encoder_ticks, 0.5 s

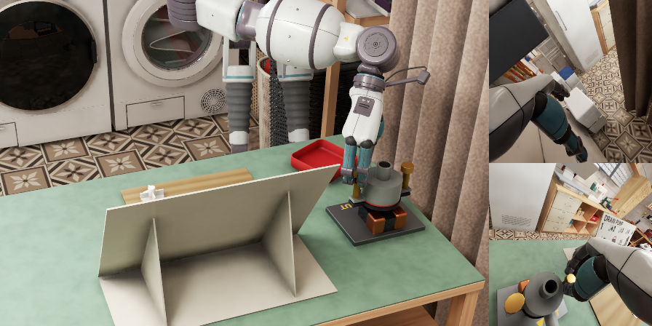R joints 96 11 -85 70 40 -89 90, 881 47 139, 0 -1 -100, 86 -52 1, 19, tips 22 38 153, 33 77 154, 9 78 154. L joints 34 46 37 87 49 -95 -27, 572 775 199, 0 0 -100, -100 0 0, 119, tips 21 13 152, 30 -130 154, 6 -130 154. Torso joints 515. Camera 2231 -367 1035, -84 11 -53, 12 99 2
3138,2172,1085,2844,2508,1035,3076,19,22,38,153,33,77,154,9,78,154,2439,2572,2467,3036,2605,967,1739,119,21,13,152,30,-130,154,6,-130,154,515

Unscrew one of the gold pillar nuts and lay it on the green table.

3151,2293,1067,2908,2709,1406,2484,1,23,63,145,32,67,151,8,65,149,2441,2573,2466,3034,2605,968,1739,119,21,13,152,30,-130,154,6,-130,154,514
